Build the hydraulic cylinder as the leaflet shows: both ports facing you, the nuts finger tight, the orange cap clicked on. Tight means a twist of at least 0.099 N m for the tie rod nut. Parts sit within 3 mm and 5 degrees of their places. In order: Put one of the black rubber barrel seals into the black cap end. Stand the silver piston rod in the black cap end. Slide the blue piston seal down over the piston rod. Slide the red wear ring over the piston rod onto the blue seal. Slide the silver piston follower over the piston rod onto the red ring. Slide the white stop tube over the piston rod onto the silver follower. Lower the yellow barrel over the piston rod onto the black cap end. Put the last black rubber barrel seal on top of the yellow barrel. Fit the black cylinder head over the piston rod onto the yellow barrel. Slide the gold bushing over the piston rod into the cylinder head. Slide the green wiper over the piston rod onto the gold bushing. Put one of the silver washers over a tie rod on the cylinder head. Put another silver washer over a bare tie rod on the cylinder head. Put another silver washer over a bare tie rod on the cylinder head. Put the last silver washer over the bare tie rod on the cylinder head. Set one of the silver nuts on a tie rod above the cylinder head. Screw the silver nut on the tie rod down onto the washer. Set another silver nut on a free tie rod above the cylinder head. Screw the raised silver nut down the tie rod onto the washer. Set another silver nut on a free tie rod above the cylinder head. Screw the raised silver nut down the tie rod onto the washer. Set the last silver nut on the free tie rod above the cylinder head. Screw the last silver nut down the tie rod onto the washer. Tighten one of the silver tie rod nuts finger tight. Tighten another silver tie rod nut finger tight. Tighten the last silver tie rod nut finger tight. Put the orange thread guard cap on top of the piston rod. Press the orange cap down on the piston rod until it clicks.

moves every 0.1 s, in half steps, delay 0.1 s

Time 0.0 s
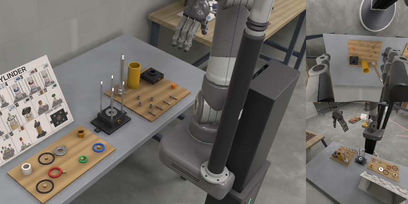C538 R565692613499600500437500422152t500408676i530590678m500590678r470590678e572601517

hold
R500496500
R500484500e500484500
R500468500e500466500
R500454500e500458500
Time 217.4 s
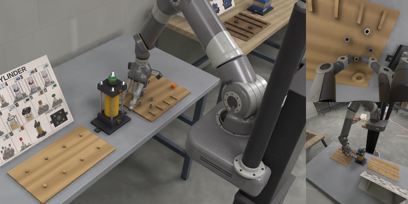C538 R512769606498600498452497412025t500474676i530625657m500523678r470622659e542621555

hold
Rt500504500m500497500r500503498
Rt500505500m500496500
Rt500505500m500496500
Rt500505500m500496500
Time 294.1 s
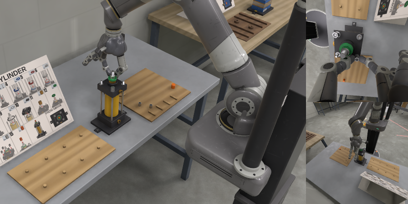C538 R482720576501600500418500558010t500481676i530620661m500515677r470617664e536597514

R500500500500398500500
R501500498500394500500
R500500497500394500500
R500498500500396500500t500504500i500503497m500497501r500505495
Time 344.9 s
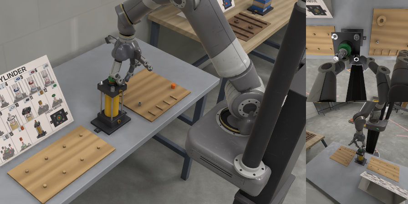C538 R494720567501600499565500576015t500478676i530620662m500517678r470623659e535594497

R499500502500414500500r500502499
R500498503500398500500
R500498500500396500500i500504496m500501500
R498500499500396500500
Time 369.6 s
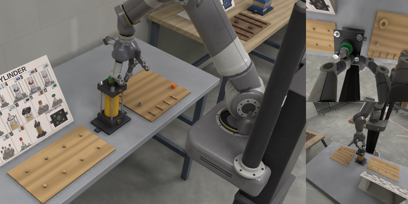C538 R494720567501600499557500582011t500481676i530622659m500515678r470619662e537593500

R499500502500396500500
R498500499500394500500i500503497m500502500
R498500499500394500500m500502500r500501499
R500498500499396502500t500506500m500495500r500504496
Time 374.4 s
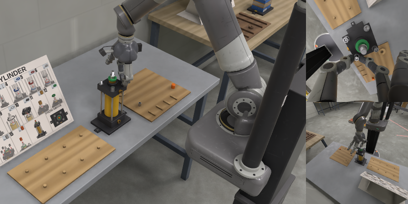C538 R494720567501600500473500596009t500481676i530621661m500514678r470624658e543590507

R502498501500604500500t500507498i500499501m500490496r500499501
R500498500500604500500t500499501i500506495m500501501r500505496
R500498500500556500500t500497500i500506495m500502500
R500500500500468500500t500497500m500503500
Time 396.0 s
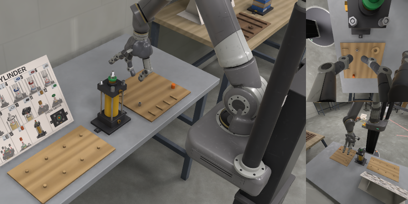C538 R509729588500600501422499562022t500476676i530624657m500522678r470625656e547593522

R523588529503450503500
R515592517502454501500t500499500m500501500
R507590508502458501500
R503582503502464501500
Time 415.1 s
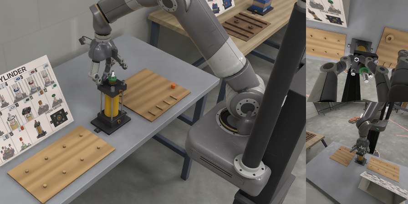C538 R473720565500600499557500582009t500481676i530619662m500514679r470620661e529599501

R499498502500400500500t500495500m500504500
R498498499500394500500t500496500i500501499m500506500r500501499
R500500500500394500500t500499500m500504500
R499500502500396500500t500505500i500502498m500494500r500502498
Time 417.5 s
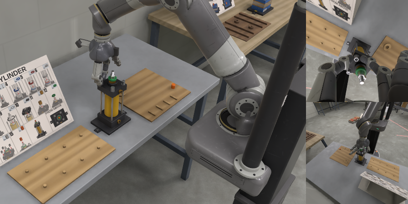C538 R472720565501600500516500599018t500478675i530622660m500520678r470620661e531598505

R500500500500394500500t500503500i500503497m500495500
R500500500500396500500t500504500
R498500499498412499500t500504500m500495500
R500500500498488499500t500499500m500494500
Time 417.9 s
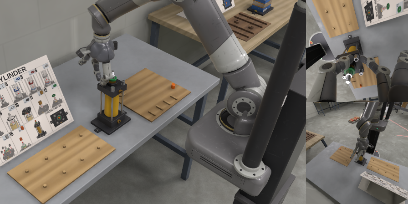C538 R472720565501600501438500579014t500479676i530622660m500517678r470623659e535596511

R502500501500568500500t500501500m500498499
R502500501500600500500t500506498i500502498m500491496r500500499e481506469
R501500498500606500500t500513495i500498502m500485492r500496503
R501500498500606500500t500514494i500494505m500480490r500493506
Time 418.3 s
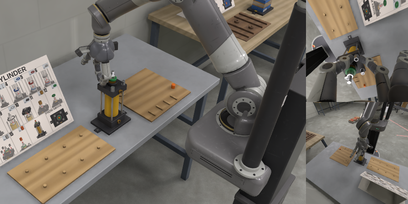C538 R472720565501600500463500593010t500480676i530621660m500513678r470622659e534597509

R501500498500604500500t500510496m500485493r500497503
R500498500500604500500t500502499i500501500m500495498r500503497
R500498500502590501500t500498501i500504497m500501501r500506495
R500498500502514501500t500497500m500503500
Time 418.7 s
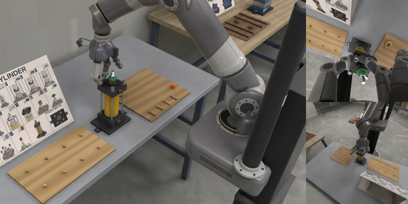C538 R472720565501600499544501590008t500481675i530616664m500513677r470614666e529599503

R500500500500432500500t500496500m500503500
R499500502500398500500
R497498500500394500500t500499500
R498498499500396500500i500502498m500503500r500504496
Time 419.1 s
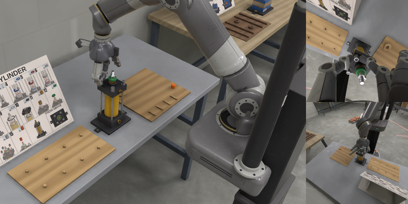C538 R472720565501600500516500599015t500478675i530620661m500516678r470618663e531598505

R500500500500396500500t500503500i500505496m500497500r500507494
R500500500500396500500t500504500
R501500498500410500500t500504500e510496516
R500500500500486500500t500504500m500496500
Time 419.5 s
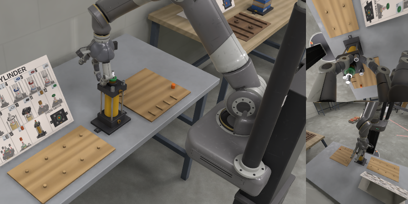C538 R472720565501600501439500579012t500479675i530624658m500515678r470622659e536596512

R502500501500566500500t500504498i500500499m500493497r500499500
R502500501498600499500t500508496i500497503m500485493r500496504
R502500501498606499500t500513494i500493506m500480490r500493506
R501500498500606500500t500512495i500492506r500492506
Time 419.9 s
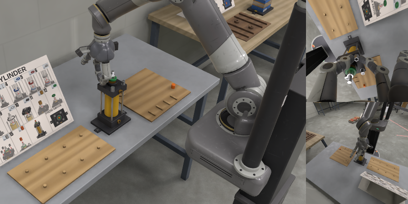C538 R472720565501600500463500593008t500481675i530621661m500513677r470622659e534597509

R501498498502606501500t500509497i500494504m500486494r500495504
R501498498500604500500t500503499i500502499m500495498r500502498
R501498498500588500500t500499500i500506496m500501500r500506495
R500498500500514500500t500497500i500504498m500502500
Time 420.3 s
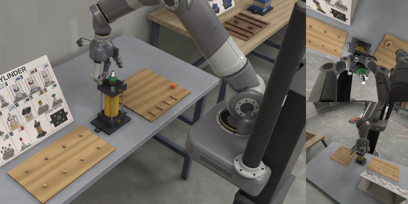C538 R472720565501600499544500590008t500481675i530614666m500513677r470616664e529599503

R500500500500434500500t500497500i500502498m500502500
R499500502500400500500
R497500500500394500500
R498500499500394500500i500500501
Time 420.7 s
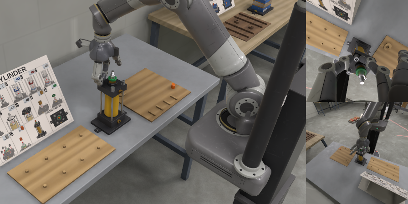C538 R472720565501600500517500599014t500478675i530619662m500516677r470621660e531598505

R500500500500394500500t500503501i500506495m500497501r500503497
R500498500500394500500
R500498500500410500500t500504500m500496500
R500500500500488500500t500501500m500499500e498502499
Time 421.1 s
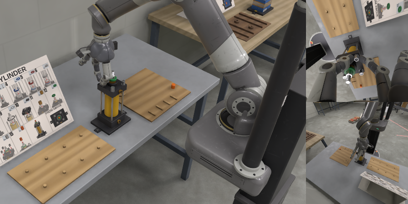C538 R472720565501600501438500579012t500480676i530622659m500515678r470623658e536596512

R502500501500568500500t500505498i500501499m500491496r500499502
R500500500500600500500t500510496i500497502m500483493r500496504
R503500500500606500500t500514494i500493506m500478490r500493506
R503500500500606500500i500492506m500480490r500493506
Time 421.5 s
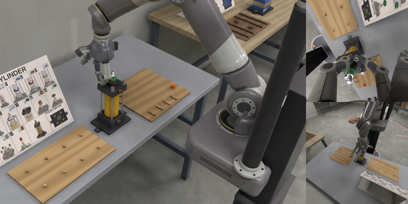C538 R472720565501600500463500593008t500481676i530621661m500513678r470623658e534597509

R501500498500606500500t500511496i500496503m500484493
R501500498500604500500t500503499i500502498m500495498r500501499
R501500498500596500500t500499500i500505496m500501500r500504496
R501498498500560500500t500497500m500502500
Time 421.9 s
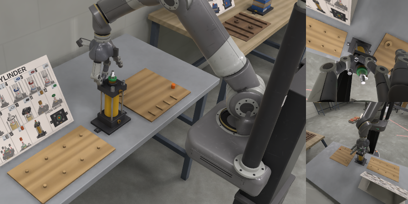C538 R472720565501600499543500590008t500481675i530613666m500513678r470617663e530599503

Rt500496500i500503498m500503500
R500500500t500496500
Rt500498500m500502500
Rt500501500i500502499m500504500r500502499
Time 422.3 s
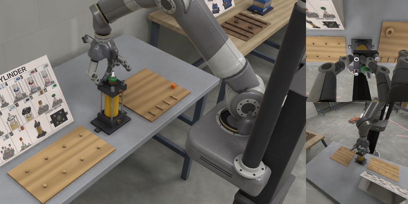C538 R473720565501600499566500575015t500478676i530619662m500516678r470621659e528600501

R500500500500500500500t500501500i500504497
R502500501500476500500i500504496r500502499
R499500502500432500500i500504496r500501499e510494516
R499500502500404500500
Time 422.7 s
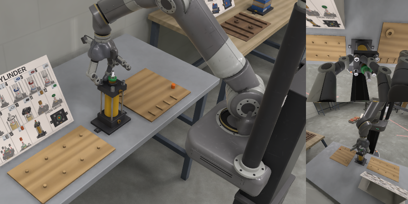C538 R472720565501600499559500580018t500478675i530621660m500520678r470624658e529599501

R499500502500396500500i500502498r500501499
R500498500500396500500r500503497
R500500500500396500500
R500500500500394500500t500504500m500495500r500502498
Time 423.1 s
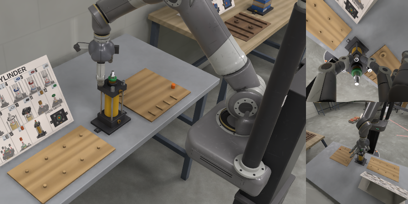C538 R472720565501600500485500599018t500478676i530624657m500520678r470622659e533597507

R500500500500396500500
R500498500500446500500t500504500m500495500
R500498500498532499500t500499500m500495500
R500500500498588499500t500501500m500499500
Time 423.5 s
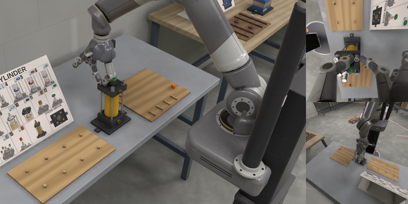C538 R472720565501600501427500569012t500480676i530624657m500516678r470622660e536596513

R502502501500606500500t500506498i500498502m500492497r500501499
R503500500500606500500t500511496i500494505m500485493r500498502e478506467
R503500500500604500500t500514494i500493506m500480490r500494505
R500500500502604501500t500506498i500498502m500490496r500498502
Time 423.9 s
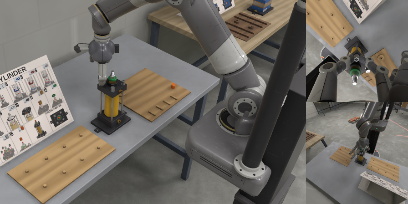C538 R472720565501600500494501600008t500481676i530622659m500514678r470620661e532598507

R501498498502604501500t500498501i500504496m500501501r500502498
R500498500500556500500t500497501m500503501
R500500500500468500500t500496500m500503500
R500500500500412500500t500496500m500503500
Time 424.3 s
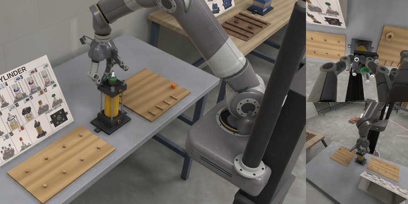C538 R472720565501600499557500582011t500480676i530622659m500515678r470617663e528599501

R499498502500396500500t500498500
R499500502500394500500i500501500m500503500r500505495
R500500500500394500500r500506495
R500498500500396500500t500505500m500494500r500507493
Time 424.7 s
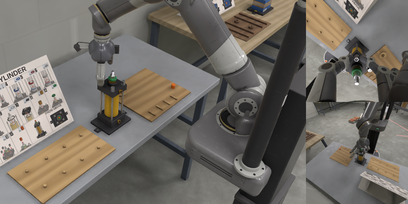C538 R472720565501600500485500599017t500477676i530624657m500518678r470617663e533597508

R498500499500396500500m500495500
R498502499500444500500t500505500m500494500
R500500500500532500500t500501500m500499500
R502500501500590500500t500506497i500498502m500491496r500504497
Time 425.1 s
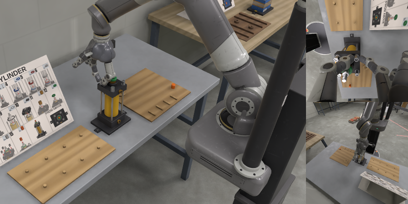C538 R472720564501600501427500569011t500480676i530624657m500515679r470620661e536596513

R502500501500604500500t500511495i500494505m500483492r500501500e478510470
R502500501500606500500t500514494i500493506m500478490r500496503
R500498500500606500500i500492506r500491507
R501498498500604500500t500507498i500499501m500490496r500498502
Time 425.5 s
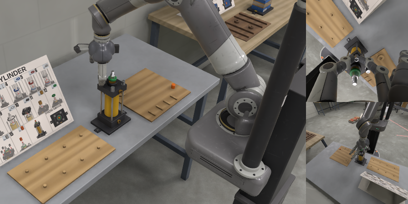C538 R472721565501600500494500600007t500482675i530620661m500513677r470619662e532598507

R501498498500604500500t500499500i500505496m500501500r500507494
R501498498500556500500t500498500m500502500r500509493
R500500500500468500500t500497500m500503500
R499500502500410500500t500496500i500501499m500502500r500505496
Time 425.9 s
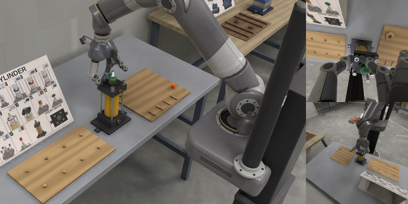C538 R472720565501600499557500582011t500481676i530621660m500515678r470616664e529599502

R499500502500396500500t500498500
R500500500500394500500m500503500r500502498
R500500500500394500500i500502498r500502498
R500498500500396500500t500505500i500503497m500495500r500504496
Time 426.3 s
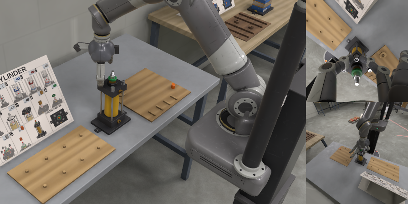C538 R472721565501600500485500599016t500478676i530622659m500518678r470621660e533597508

R500500500500396500500m500495500
R500500500500446500500m500495500
R500500500500532500500t500501500m500499500r500504496
R500500500500588500500t500506497i500497502m500491496r500503498e480506474
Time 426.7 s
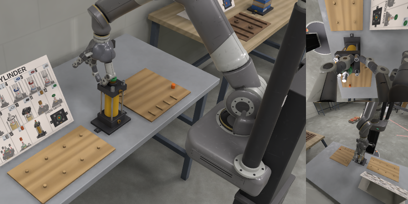C538 R472720564501600501427500569011t500481676i530625657m500515678r470620661e536596513

R500500500500606500500t500511495i500493506m500483492r500499501
R500500500500606500500t500514494i500493506m500479490r500495504
R502498501499604502500i500492506r500492506
R502498501500604500500t500506498i500498501m500490496r500498502
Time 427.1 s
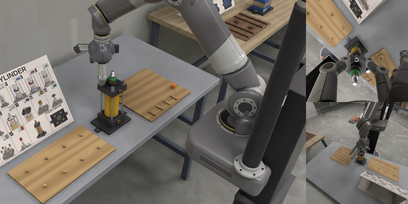C538 R472721565501600500494500600007t500482675i530619661m500513677r470620661e532598507

R501498498500606500500t500499500i500504496m500501500r500505496
R501498498500582500500t500498500m500502500
R500498500500536500500t500497500m500503500
R500500500t500497500i500502499m500502500
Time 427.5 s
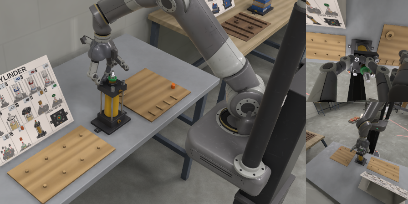C538 R472720565501600499563500577011t500481676i530620660m500515678r470620661e528599501

hold
Rt500499500i500501499m500503500r500501499
R502500501500474500500i500502499r500502498
R500500503500432500500r500503497
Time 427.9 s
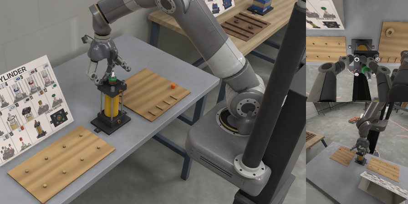C538 R472720565501600499566500575016t500478676i530622659m500518678r470621660e528600501

R499500502500404500500i500502499r500504496
R497498500500396500500t500499500m500501500r500505496
R498498499500396500500e517494524
R500500500500396500500
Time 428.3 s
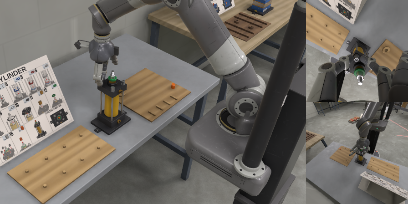C538 R472720565501600500506500600018t500478676i530624658m500520678r470621660e532598507

R500500500500396500500t500504500m500496500r500501499
R500500500500396500500
Rt500504500m500496500
R500500500500532500500t500499500m500496500
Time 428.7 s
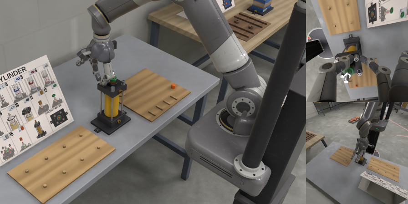C538 R472720565501600501431500572014t500480676i530624658m500517678r470625657e536596512

R502500501500590500500t500499500m500496500
R502500501500604500500m500495500
R503500500500606500500t500501500m500499500
R503500500500606500500t500506498i500499500m500492497r500497502
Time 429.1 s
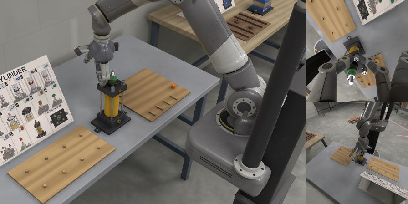C538 R472720565501600500473500596011t500479676i530624658m500514678r470625657e534597509

R501500498500604500500t500503499m500496498r500499501e476510466
R501500498500604500500t500499500i500501499m500501500r500501499
R501500498500556500500t500497500m500502500
R500500500500468500500t500496500m500503500
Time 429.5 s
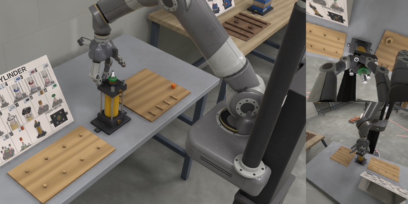C538 R472720565501600499553500585011t500480676i530619662m500515678r470624658e529599502

R499500502500410500500m500503500
R499498502500396500500t500499500m500502500
R500498500500394500500t500501500i500503497m500504500
R500500500500394500500m500502500
